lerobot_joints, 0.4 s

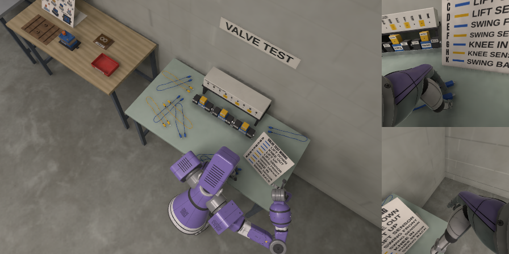R joints 91 72 -43 128 -102 108 -55, 418 -279 383, 27 46 -84, 39 -85 -34, 71, tips 16 -12 123, 15 105 124, 6 44 75, -10 40 66. L joints 29 23 -61 116 -19 -85 107, 388 13 20, 25 -36 -90, -82 -57 0, 14, tips 15 -26 124, 15 -67 125, 6 -44 75, -10 -40 66. Torso joints 495. Base. Camera -297 -197 2198, 27 30 -91, 78 -63 2
{"right_j1.pos": 91.5, "right_j2.pos": 71.9, "right_j3.pos": -43.3, "right_j4.pos": 128.2, "right_j5.pos": -102.0, "right_j6.pos": 108.0, "right_j7.pos": -55.1, "right_grip.pos": 74, "right_thumb_x.pos": 15.7, "right_thumb_y.pos": -12.0, "right_thumb_z.pos": 123.0, "right_index_x.pos": 15.2, "right_index_y.pos": 105.0, "right_index_z.pos": 123.9, "right_middle_x.pos": 5.8, "right_middle_y.pos": 43.8, "right_middle_z.pos": 74.5, "right_ring_x.pos": -9.9, "right_ring_y.pos": 40.5, "right_ring_z.pos": 66.1, "left_j1.pos": 29.5, "left_j2.pos": 23.0, "left_j3.pos": -60.7, "left_j4.pos": 116.1, "left_j5.pos": -18.7, "left_j6.pos": -84.6, "left_j7.pos": 107.2, "left_grip.pos": 15, "left_thumb_x.pos": 14.8, "left_thumb_y.pos": -26.1, "left_thumb_z.pos": 124.0, "left_index_x.pos": 15.5, "left_index_y.pos": -67.1, "left_index_z.pos": 125.2, "left_middle_x.pos": 6.3, "left_middle_y.pos": -43.7, "left_middle_z.pos": 74.7, "left_ring_x.pos": -9.8, "left_ring_y.pos": -40.3, "left_ring_z.pos": 66.3, "t1.pos": 495.2, "forward.pos": 0.0, "left.pos": 0.0, "turn_left.pos": 0.0}

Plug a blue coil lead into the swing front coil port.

{"right_j1.pos": 91.5, "right_j2.pos": 71.9, "right_j3.pos": -43.3, "right_j4.pos": 128.2, "right_j5.pos": -102.0, "right_j6.pos": 108.0, "right_j7.pos": -55.1, "right_grip.pos": 74, "right_thumb_x.pos": 15.6, "right_thumb_y.pos": -12.3, "right_thumb_z.pos": 123.5, "right_index_x.pos": 15.1, "right_index_y.pos": 105.9, "right_index_z.pos": 123.9, "right_middle_x.pos": 5.8, "right_middle_y.pos": 43.7, "right_middle_z.pos": 74.4, "right_ring_x.pos": -9.9, "right_ring_y.pos": 40.7, "right_ring_z.pos": 66.4, "left_j1.pos": 29.1, "left_j2.pos": 23.3, "left_j3.pos": -60.7, "left_j4.pos": 115.8, "left_j5.pos": -19.0, "left_j6.pos": -84.0, "left_j7.pos": 107.5, "left_grip.pos": 15, "left_thumb_x.pos": 14.7, "left_thumb_y.pos": -26.3, "left_thumb_z.pos": 124.0, "left_index_x.pos": 15.3, "left_index_y.pos": -67.4, "left_index_z.pos": 125.3, "left_middle_x.pos": 5.9, "left_middle_y.pos": -43.8, "left_middle_z.pos": 74.3, "left_ring_x.pos": -9.8, "left_ring_y.pos": -39.6, "left_ring_z.pos": 65.8, "t1.pos": 495.2, "forward.pos": -0.1, "left.pos": 0.2, "turn_left.pos": 0.0}
